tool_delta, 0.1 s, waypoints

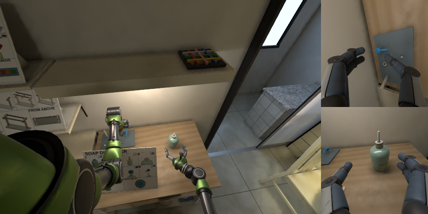R 100 840 434, -17 29 94, 98 1 18, 105, tips 0 -62 146, 12 61 147, -12 61 147. L -270 819 592, 11 86 50, -15 51 -85, 44, tips 0 31 146, 12 -30 147, -12 -30 147. Base. Camera 970, 0 71 71, 100 0 0

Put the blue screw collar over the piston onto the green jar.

R498506511499500500501t500500500i500501500m500501500 L475521510490510531501t500500500i500501500m500500500 B500500500
